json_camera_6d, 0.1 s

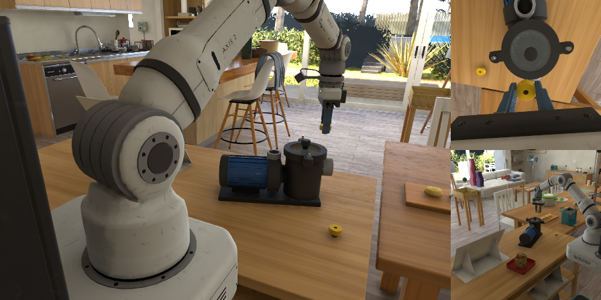R 296 -67 966, 0 94 35, 15 -35 92, 31. Base. Camera 528, 1 -93 -36
{"arm": {"position": [0.296, -0.067, 0.966], "rotation": [-0.988, -0.058, 0.142, 0.153, -0.349, 0.924], "gripper": 0.031}, "base": [0.000, 0.000, 0.000]}

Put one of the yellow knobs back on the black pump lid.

{"arm": {"position": [0.276, -0.088, 1.017], "rotation": [-0.934, 0.126, -0.334, -0.357, -0.341, 0.869], "gripper": 0.000}, "base": [0.000, 0.000, 0.000]}
